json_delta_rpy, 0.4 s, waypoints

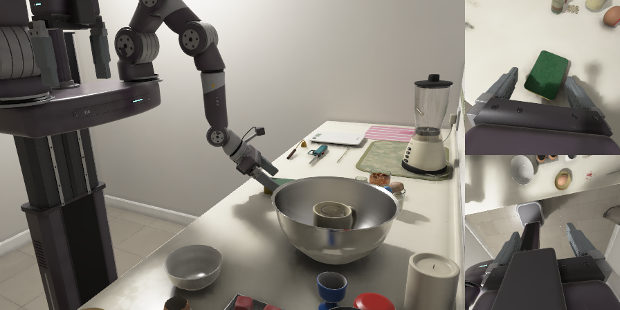R 340 -246 412, 0 0 -100, 0 -100 0, 94. L 454 300 40, 63 37 -68, 42 -90 -10, 94. Camera 875 -653 457, -49 82 -31, 87 50 -5

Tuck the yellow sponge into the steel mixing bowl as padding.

{"right": {"position": {"x": -0.6, "y": -0.2, "z": 0.0}}, "left": {"position": {"x": -1.2, "y": -0.3, "z": -8.6}}}
